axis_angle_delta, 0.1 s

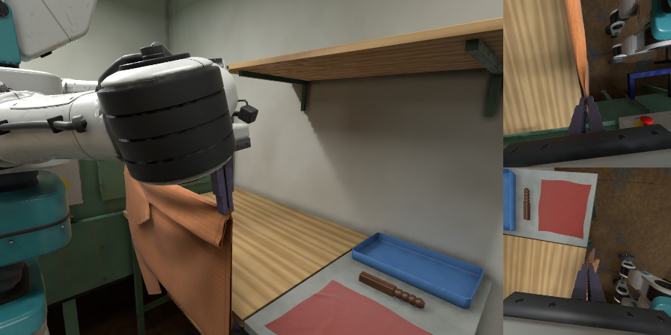R 377 -304 1057, 14 0 -99, -99 0 -14, 4. L 378 320 1057, 0 0 -100, -100 0 0, 7. Base. Camera 60 -727 1257, 66 72 -21, 74 -67 3

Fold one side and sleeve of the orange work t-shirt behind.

right position: 0.8 0.3 -0.3; rotation: 0.36 0.93 -0.02 0.4; gripper: 0.3
left position: 0.8 0.3 -0.3; rotation: 0.98 0.21 -0.05 0.1; gripper: 0.8
base: 0.0 0.0 0.0
